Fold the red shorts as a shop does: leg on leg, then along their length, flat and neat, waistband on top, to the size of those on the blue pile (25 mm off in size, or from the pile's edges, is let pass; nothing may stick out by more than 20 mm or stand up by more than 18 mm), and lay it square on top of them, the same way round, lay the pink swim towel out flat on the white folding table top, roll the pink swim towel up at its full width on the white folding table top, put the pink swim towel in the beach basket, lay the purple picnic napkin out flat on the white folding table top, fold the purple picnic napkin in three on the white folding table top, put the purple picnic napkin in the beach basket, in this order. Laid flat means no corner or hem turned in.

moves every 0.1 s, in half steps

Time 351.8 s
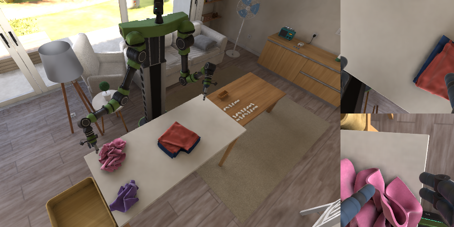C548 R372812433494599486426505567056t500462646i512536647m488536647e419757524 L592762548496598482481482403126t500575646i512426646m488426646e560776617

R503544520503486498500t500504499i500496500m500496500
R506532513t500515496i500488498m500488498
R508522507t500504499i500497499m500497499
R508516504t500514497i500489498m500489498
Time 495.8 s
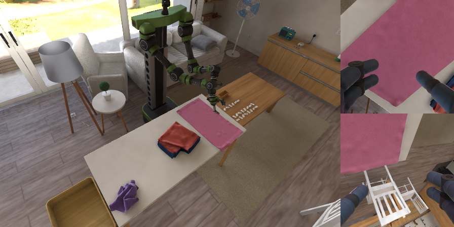C548 R627776520567574491552462577079t500451645i512548647m488548647e534742591 L612781568498598483489482402050t500534645i512467647m488467647e581772663

R457526526493478513500t500512500i500489500m500488500 L489524519503496500500
R439536538490468520500t500512500i500489500m500488500 L483534526506494501500t500495500i500505500m500505500
R431538542489466521500t500512500i500488500m500488500 L482534529504494499500t500495500i500505500m500505500
R431540542490464523500t500512500i500488500m500488500 L482536529506494501500t500496499i500503499m500503499
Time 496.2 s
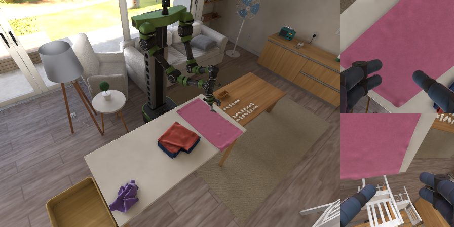C548 R619781525561579497543470585055t500464645i512537647m488536647e528751594 L610785571498599485492485402039t500529646i512472647m488473647e578775666

R429542543490464523500t500504500i500496500m500497500 L484536528506494501500t500497500i500503500m500502500
R431540542490464523500t500505499i500496499m500496499 L484538528506494501500t500495499i500504499m500504499
R429540543489464524500t500503500i500496500m500496500 L484538528506494501500t500501500i500499500m500499500
R431540542489464524500t500504499i500496499m500496499 L482538529506494501500t500501500i500500501m500500501
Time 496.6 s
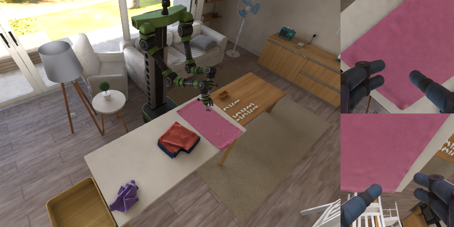C548 R607787532550586503528480594041t500471645i512530647m488529646e521761599 L607791576499599488495488401032t500525645i512476646m488476646e575778670

R432540543489464524500t500509498i500492499m500493499 L481536528506494501500i500499501m500499501
R432540543490464523500t500501500i500499500m500499500 L481538528507494499500
R431540545490464523500t500506499i500495499m500495499 L484538528507494499500
R431542545490464523500t500497502i500500501m500500501 L484538528506494501500
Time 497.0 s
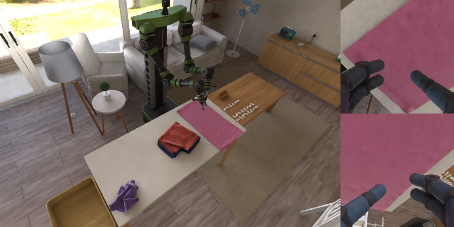C548 R595793539538592507511489599032t500476644i512525646m488525646e514769604 L604796580499600491499491400035t500526645i512475647m488475647e572781674

R432542543489464521500t500498501 L484538528506494501500
R432542543487464523500 L482538529506494501500
R432542543489464524500i500501500m500501500 L482536529506494501500
R429542543489464524500 L482538529506494501500
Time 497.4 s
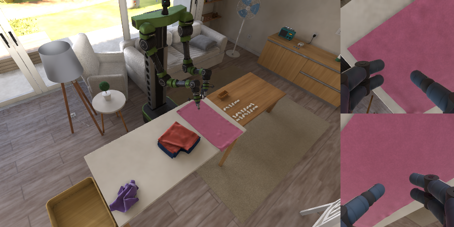C548 R583799546525597506492495600033t500474645i512525647m488525647e506776611 L601802585499600494502494400035t500526645i512475647m488475647e569783679

R431542545490466523500 L481538528506494501500
R431544545490466523500 L481538528507494499500
R432542543490464523500 L481538528507494499500
R432542543490464523500 L481538528506494501500
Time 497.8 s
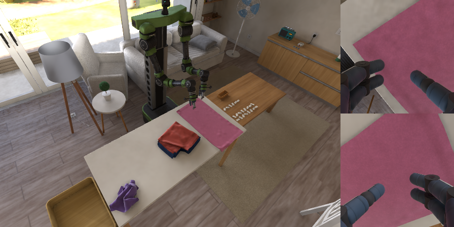C548 R571806553511599504473499596034t500474645i512525647m488525646e498781618 L597807589500600497506498400035t500526645i512475647m488475647e566785683

R434542542490466523500 L483538526506494501500
R449548535492476516500 L485542522
R467552529 L487548516
R479556522 L487554510
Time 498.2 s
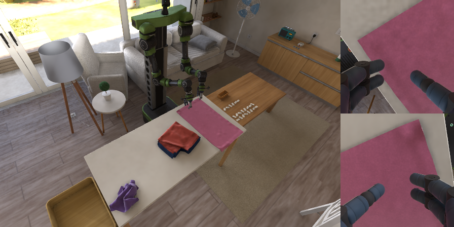C548 R561813559501600500459500591034t500474645i512525647m488525646e490785624 L594813593499600500508500400035t500526645i512475647m488475647e563786688

R486556518 L488556507
R488556517 L488558507
R489556519 L486558508
R489556519 L488556507
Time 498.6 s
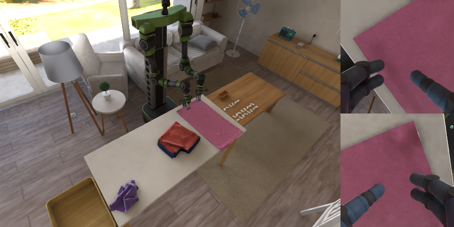C548 R559821562501600500458500591034t500474645i512525647m488525646e485787627 L591822594499600500508500400035t500526645i512475647m488475647e561787691

R488554517 L488554507
R493538511 L492540506
R497524505
R501510502
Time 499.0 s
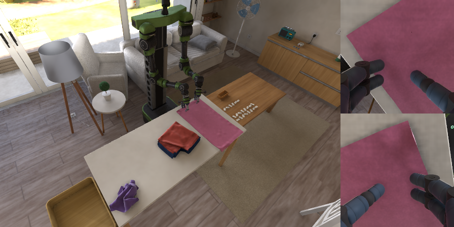C548 R557828564501600500458500591034t500474645i512525647m488525646e482787630 L589828595499600500508500400035t500526645i512475647m488475647e560788694

hold
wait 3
L504504499
R507506499 L507506499
L509506498
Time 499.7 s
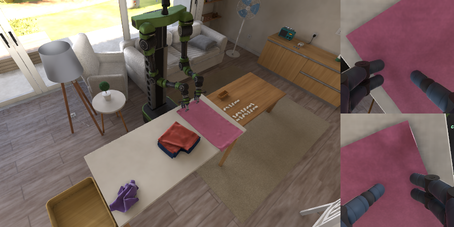C548 R557828564501600500458500591034t500474645i512525647m488525646e482787630 L590829595499600500508500400035t500526645i512475647m488475647e560788694

hold
R504504499
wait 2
R503508500 L503508500
R503512500 L503512500
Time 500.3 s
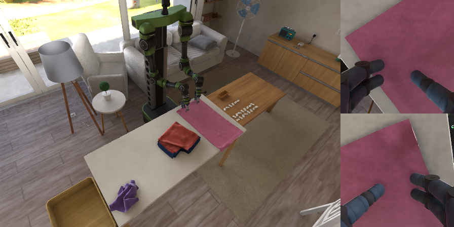C548 R557829564501600500458500591034t500474645i512525647m488525646e482787630 L590829595499600500508500400035t500526645i512475647m488475647e560787694

R503518500 L503516500
R503518500 L503518500
R503520500 L503518500
R503518500 L503518500
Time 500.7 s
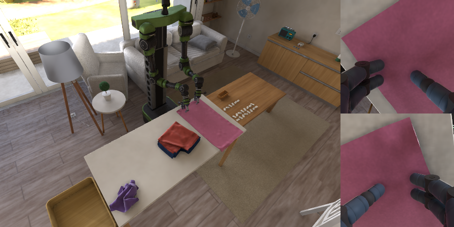C548 R557831564501600500458500591034t500474645i512525647m488525646e482787630 L590831595499600500508500400035t500526645i512475647m488475647e560788694

R499514506 L500512503
R496508508 L497508505
R493506513 L495506509
R491504515 L495504509
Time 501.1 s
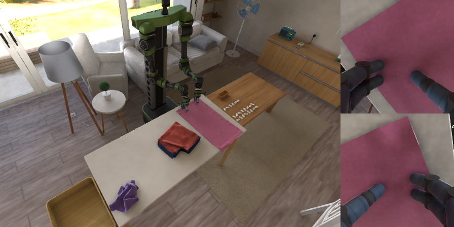C548 R556832566501600500458500591034t500474645i512525647m488525646e481788631 L589832596500600500508500400034t500527645i512475647m488475647e559788695

R490504516 L494504512i500500499
R491504515 L494504512
R491504515 L494504512
R491504515 L494504512
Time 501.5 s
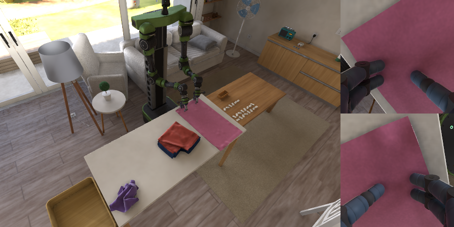C548 R554832568501600500458500591034t500474645i512525646m488525646e478788632 L588832598499600500508500400034t500527645i512475646m488475647e558788697

R490506516 L494504512m500500499
R491504515 L495504509
R493504511 L498504507i500500501
hold
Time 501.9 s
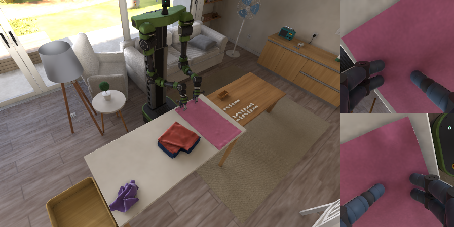C548 R553832570501600500458500591034t500474645i512525646m488525646e476788634 L586832599499600500508500400034t500527645i512475646m488475646e558788699

Lt500498500i500501500m500501500
Lt500494499i500504499m500504500
R503504500 L503504500t500492498i500506498m500506499
Li500505499
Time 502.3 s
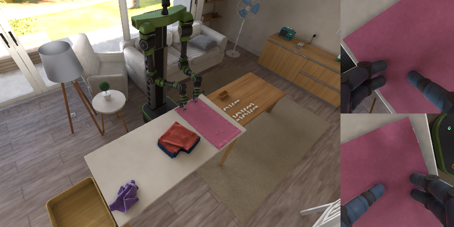C548 R552832570501600500458500591034t500474645i512525646m488525646e476788634 L586832600499600500508500400024t500521644i512479645m488479646e558788699

Lt500504501i500497501m500497501
hold
hold
Ri500501501
Rm500501501
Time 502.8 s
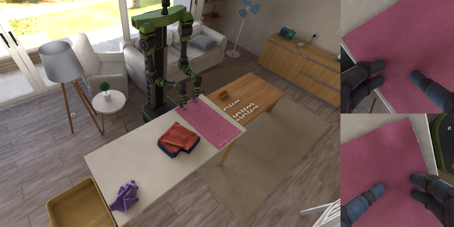C548 R552832570501600500458500591034t500474645i512525647m488525646e476788634 L586832600499600500508500400032t500525645i512476646m488476647e557788699

Rt500498501i500503501m500502501 Lt500502500i500498500m500498500
R503498500t500493500i500508500m500507501 L503496500t500506500i500493500m500494500
R503488500t500492500i500509500m500508500 L503488500m500494500
R503480500t500492500i500509500m500508500 L503478500i500495500
R503474500t500498500i500503500m500503500 L503474500
